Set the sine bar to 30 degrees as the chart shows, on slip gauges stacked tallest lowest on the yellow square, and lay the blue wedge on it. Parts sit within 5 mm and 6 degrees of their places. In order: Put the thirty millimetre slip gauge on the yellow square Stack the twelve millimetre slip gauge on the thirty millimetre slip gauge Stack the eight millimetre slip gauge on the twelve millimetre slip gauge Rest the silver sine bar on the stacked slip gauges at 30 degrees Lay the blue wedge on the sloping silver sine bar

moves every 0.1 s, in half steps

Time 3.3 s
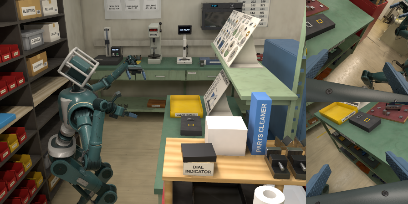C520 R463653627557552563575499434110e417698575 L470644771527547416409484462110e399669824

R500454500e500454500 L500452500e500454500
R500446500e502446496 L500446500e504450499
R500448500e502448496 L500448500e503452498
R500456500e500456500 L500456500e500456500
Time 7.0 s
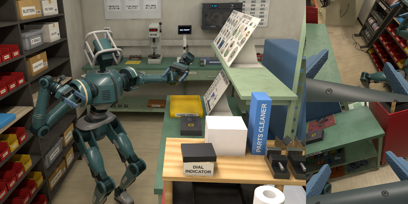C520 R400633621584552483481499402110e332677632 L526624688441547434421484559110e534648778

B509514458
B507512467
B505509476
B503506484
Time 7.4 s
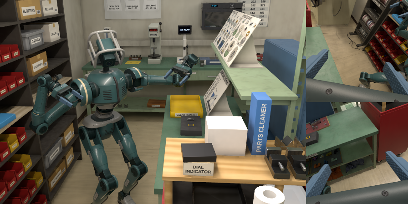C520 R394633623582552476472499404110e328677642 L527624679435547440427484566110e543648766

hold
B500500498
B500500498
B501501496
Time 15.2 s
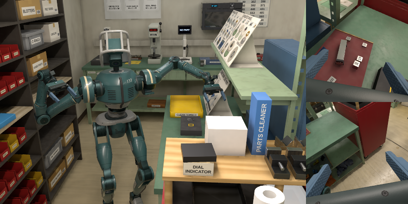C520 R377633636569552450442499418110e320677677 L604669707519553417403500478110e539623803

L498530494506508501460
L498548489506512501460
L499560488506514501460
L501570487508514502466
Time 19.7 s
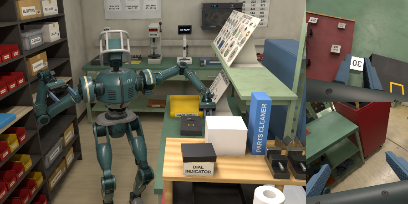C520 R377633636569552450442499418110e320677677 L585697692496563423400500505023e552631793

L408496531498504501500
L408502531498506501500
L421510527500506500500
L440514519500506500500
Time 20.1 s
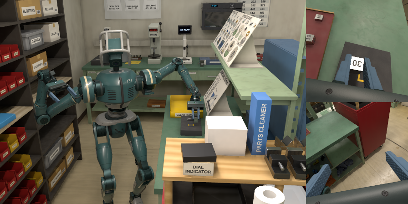C520 R377633636569552450442499418110e320677677 L566698698494563422400501508023e543626801

L460516513
L475514510
L489508505501502502500
hold
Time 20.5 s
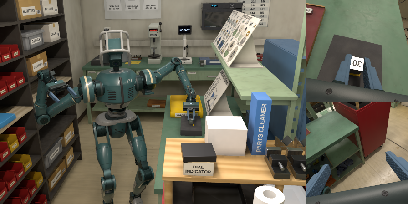C520 R377633636569552450442499418110e320677677 L560700700492563423401500510023e541626802

hold
L500500500
hold
L501502497499500498500
L501506494
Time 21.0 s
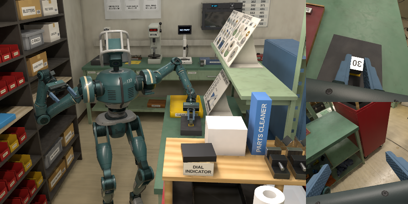C520 R377633636569552450442499418110e320677677 L560700700491563423401500511023e542626802

L501506494
L499506496
L499506498
L500508500
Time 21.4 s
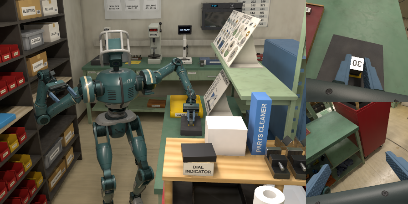C520 R377633636569552450442499418110e320677677 L560702699492563423401500511023e543627801

L501508502
L500508500
L500506500
L500506500
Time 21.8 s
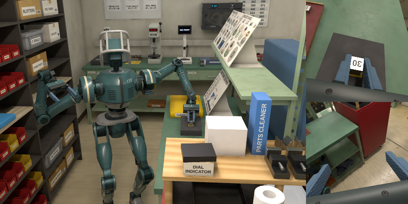C520 R377633636569552450442499418110e320677677 L561704699492562422401500511023e543628801

L500500500
hold
hold
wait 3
L500500500500500500521
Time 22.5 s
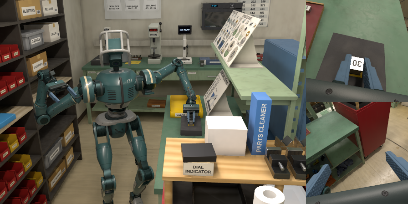C520 R377633636569552450442499418110e320677677 L561704699492563422401500511023e543628801

hold
hold
hold
hold
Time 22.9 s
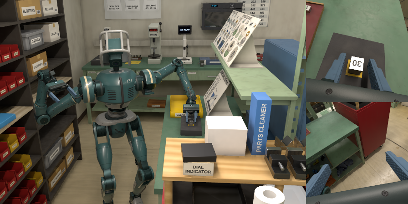C520 R377633636569552450442499418110e320677677 L561704699492563422401500511044e543628801

hold
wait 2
L501480504500500500510
L503458508
L512436507500498500500
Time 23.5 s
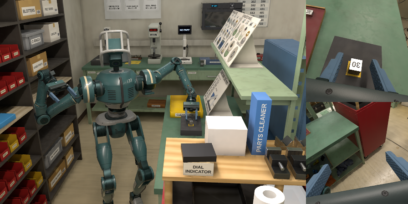C520 R377633636569552450442499418110e320677677 L561699700492563422401500511054e541626802

L524426500503496501500
L549432484504494499500
L574446467504492499500
L590472451503492501500
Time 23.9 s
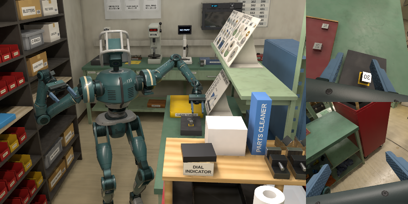C520 R377633636569552450442499418110e320677677 L573684695496565424400500506054e541619800

L597492444504492499500
L596510442504494499500
L596520442504492499500
L597530444504492499500
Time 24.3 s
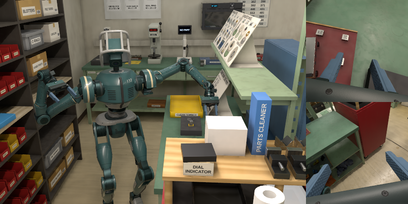C520 R377633636569552450442499418110e320677677 L594687683499568426400500501054e555624786

L596538449504492499500
L596542449504492499500
L594542450503492498500
L587540458503492498500
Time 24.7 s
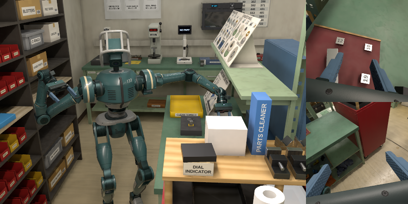C520 R377633636569552450442499418110e320677677 L614695672503570428400499496054e565640771

L576536466504492499500
L556526472504492499500
L539520479
L522510490503498498500
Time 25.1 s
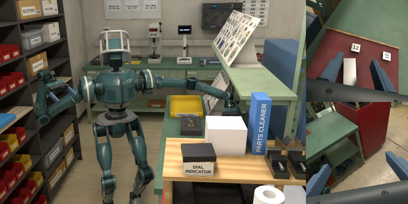C520 R377633636569552450442499418110e320677677 L625701667505572430400499492054e567653758

L508504497502498499500
hold
hold
L502506484500500500479
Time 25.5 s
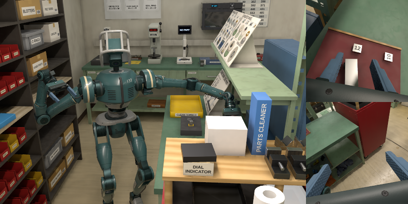C520 R377633636569552450442499418110e320677677 L625701667506572431400499491054e568654757

L503514469
L503524454500502500500
L503532452
L502536457
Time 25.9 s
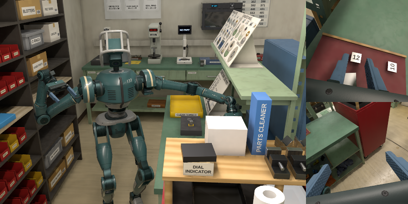C520 R377633636569552450442499418110e320677677 L626707657505572431400499492033e568659748

L502536467
L503532479
L501524487
L501516494
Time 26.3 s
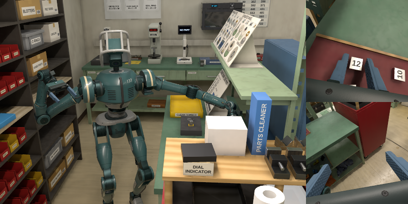C520 R377633636569552450442499418110e320677677 L626713653505572431400499492033e566663741

L501510497
hold
L502502499
L500500500500500500467
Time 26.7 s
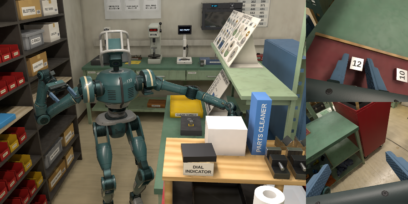C520 R377633636569552450442499418110e320677677 L626714653505572431400499492033e566664740

L500500500
hold
hold
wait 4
L498484501
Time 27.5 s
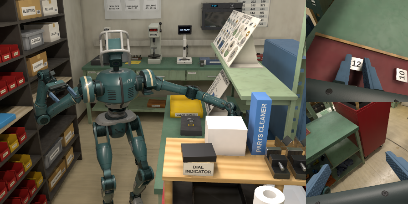C520 R377633636569552450442499418110e320677677 L626714653505572431400499492023e566664740

L495466503
L487446509499504498500
L474438518500506500500
L451442535500506500500
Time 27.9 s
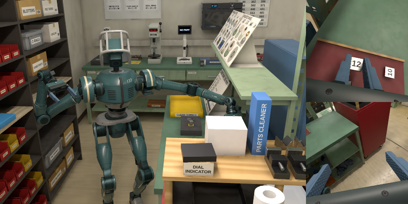C520 R377633636569552450442499418110e320677677 L623704655505572431400500494023e568659747

L430452550500506500500
L417464559500508500500
L412478560499508503500
L411486561499506503500
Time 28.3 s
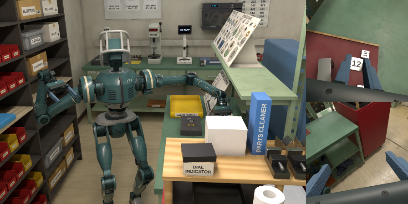C520 R377633636569552450442499418110e320677677 L609696665502572430400501497023e566644768

L412488562501506502500e467416573
L412490562501508502500e463428564
L412492562e458436560
L413494564500506500500
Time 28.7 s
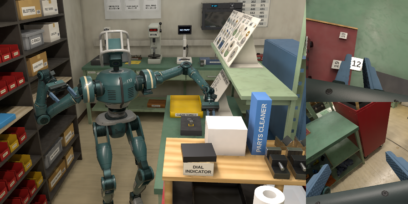C520 R377633636569552450442499418110e320677677 L588693680499572431400500502023e558627782

L413494564498508501500
L413498561498508501500
L417504559500506500500
L428510551500506500500
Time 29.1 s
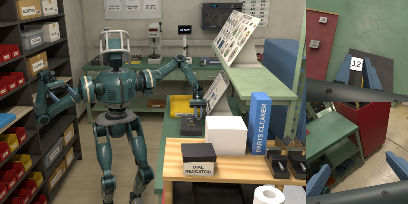C520 R377633636569552450442499418110e320677677 L570693693496572430400500507023e547618793

L443514541501506502500
L460514527501506502500
L475512517
L488508508
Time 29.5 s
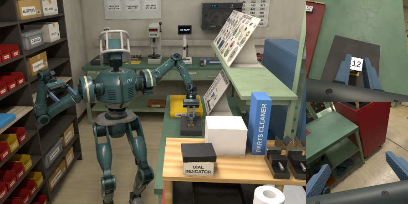C520 R377633636569552450442499418110e321677677 L560696700493572431401500510023e542617798

hold
L500500500
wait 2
L502502499
L505504497
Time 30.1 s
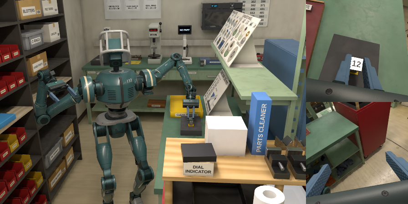C520 R377633636569552450442499418110e321677677 L560696700493572431401500510023e542617798

L505506497
L502506496
L502506499
L500506500
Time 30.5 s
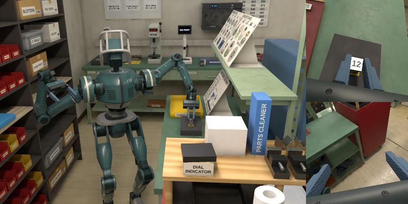C520 R377633636569552450442499418110e321677677 L560698700493572431401500510023e543618798

L500508500
L500508500
L501508502
L500508500
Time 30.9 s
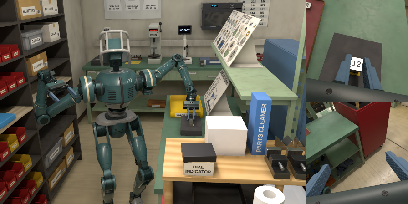C520 R377633636569552450442499418110e321677677 L560699700493572431401500510023e543618797

L500500500
hold
hold
hold
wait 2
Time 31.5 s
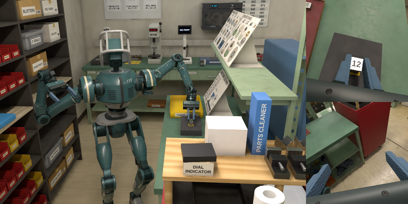C520 R377633636569552450442499418110e321677677 L560699700493572431401500510023e543618797

L500500500500500500521
hold
hold
hold
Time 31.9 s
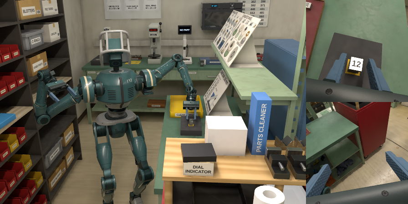C520 R377633636569552450442499418110e321677677 L560699700493572431401500510044e543618797

hold
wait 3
L501494502500502500510
L502486503
L503476505499500498500
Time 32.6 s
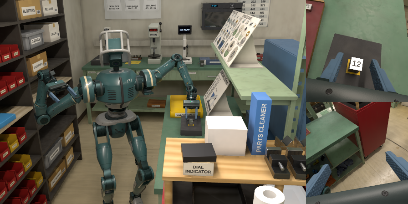C520 R377633636569552450442499418110e321677677 L561697700492572431401500511054e543618798

L506472505499498498500
L514468507498488501500
L523470509498476501500
L533476509497468499500
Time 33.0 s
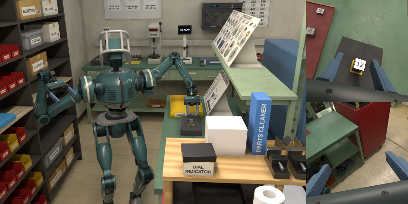C520 R377633636569552450442499418110e321677677 L565690702501571430400500499054e538614800

L539482507496464501500
L544490509496462501500
L544496509497462499500
L544502509496462498500
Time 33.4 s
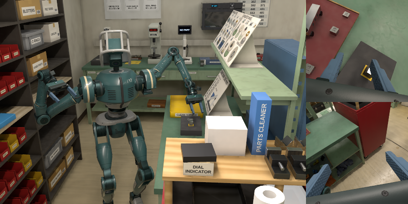C520 R377633636569552450442499418110e321677677 L574689704521569431404500471054e536605796

L544506509496462498500
L546508510496462498500
L544510511496462498500
L543512510497462499500
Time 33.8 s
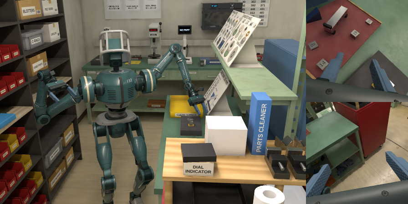C520 R377633636569552450442499418110e321677677 L583691706540567437416500446054e539596784

L541514511499464498500
L542516512498464497500
L541518514498462497500
L539520515498462497500
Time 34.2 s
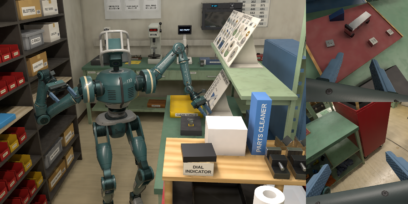C520 R377633636569552450442499418110e321677677 L592694708557565450434500425054e544593771

L538520513498462497500
L538520513498462497500
L536520514498462497500
L531518513498464497500
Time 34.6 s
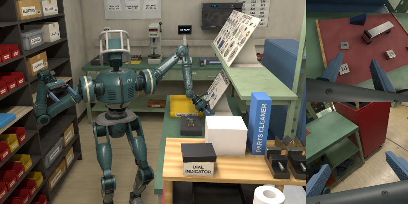C520 R377633636569552450442499418110e321677677 L599698711569563465455500411054e550595762

L525518512499464498500
L521512510501470497500
L514508507501476497500
L508504504499486498500
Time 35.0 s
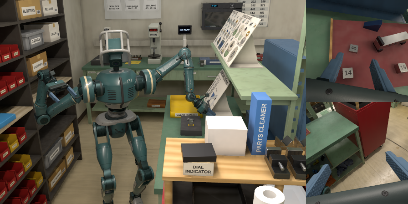C520 R377633636569552450442499418110e321677677 L604701713576562481476500403054e554599756

hold
L500500500
hold
L502502499
L513508498
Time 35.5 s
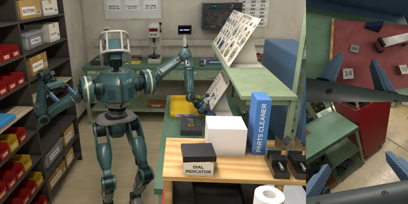C520 R377633636569552450442499418110e321677677 L605701713577561482478499402054e555600755

L529518497500500500484
L544530494
L550536492
L548534492
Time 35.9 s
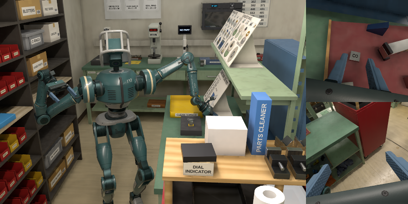C520 R377633636569552450442499418110e321677677 L613707712577561482478499402038e559606755

L539530493
L530524494
L519520497
L512512497
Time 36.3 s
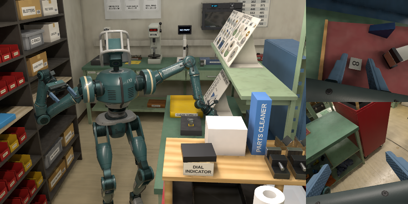C520 R377633636569552450442499418110e321677677 L620713711577561482478500402038e562613755

L508508497
hold
L502502499
L500502500
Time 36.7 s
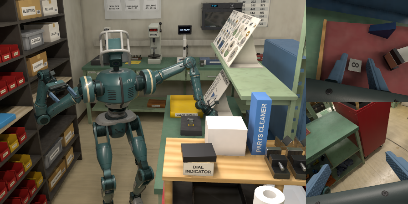C520 R377633636569552450442499418110e321677677 L621713711577561482478499402038e563615756

L500502500500502500462
hold
L500498500500500500500
hold
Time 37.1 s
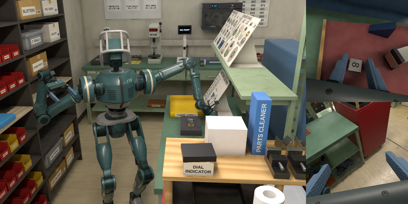C520 R377633636569552450442499418110e321677677 L621713711577561482477500403031e563615756

hold
hold
hold
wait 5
L498492501
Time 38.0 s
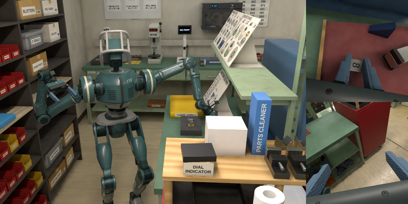C520 R377633636569552450442499418110e321677677 L621713711577561482477500403023e563615756

L497484499500502500500
L492472496500510500500
L487464495500520500500
L476460492500530500500
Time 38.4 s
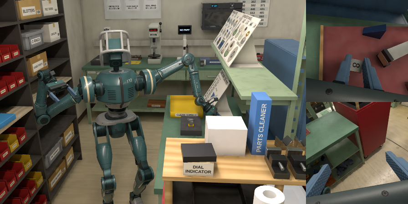C520 R377633636569552450442499418110e321677677 L618707710575561474467500405023e560609757

L467460491500534500500
L460464491500536500500
L454470490500536500500
L452474489500536500500
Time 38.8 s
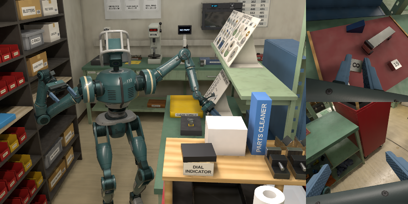C520 R377633636569552450442499418110e321677677 L609700708565561455444500417023e554602765

L449476489500538500500
L446478488500538500500
L444482489500538500500
L446484491500536500500
